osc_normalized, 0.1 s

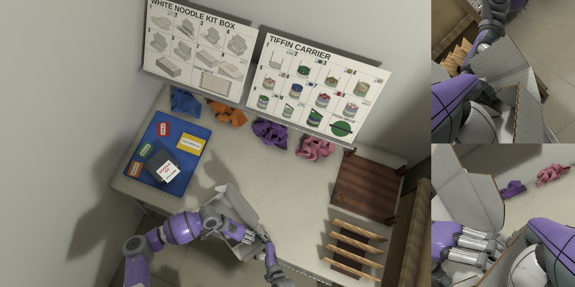R 503 18 829, -3 86 -50, 100 5 2, 96, tips 7 -13 122, 20 105 124, 4 104 125, -11 104 121. L 502 87 817, 12 -7 -99, -10 99 -8, 96, tips 15 21 118, 19 -111 116, 4 -114 120, -13 -115 117. Base. Camera 276 47 2332, 33 20 -92, 50 -86 -1

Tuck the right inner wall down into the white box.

[0.000, 0.000, 0.000, 0.000, 0.000, 0.000, -0.83, 0.010, 0.004, -0.001, 0.000, 0.000, 0.000, 0.000, 0.000, 0.000, 0.000, 0.000, 0.000, 0.000, 0.000, 0.000, 0.000, 0.000, 0.000, -1.00, 0.000, 0.000, 0.000, 0.000, 0.000, 0.000, 0.000, 0.000, 0.000, 0.000, 0.000, 0.000, 0.000, 0.000, 0.000]
